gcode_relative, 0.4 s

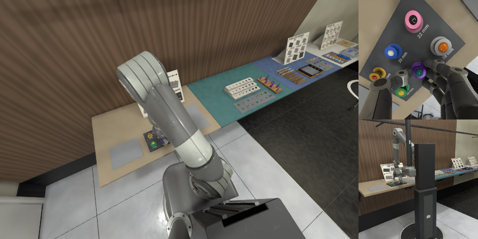R 433 147 42, 0 0 -100, -68 -73 0, 29, tips 0 -25 175, 30 21 177, 0 27 178, -30 21 177. Base. Camera 9 137 871, 55 -16 -82, -28 -96 0

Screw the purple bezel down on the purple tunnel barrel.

G91 G1 X0.7 Y-1.0 Z2.3 A0.3 B0.2 C-24.0 S32.1
M100 (thumb) 0.0 -6.7 1.3
M100 (index) 0.0 1.9 0.1
M100 (middle) 0.0 10.8 2.0
M100 (ring) 0.0 1.9 0.1
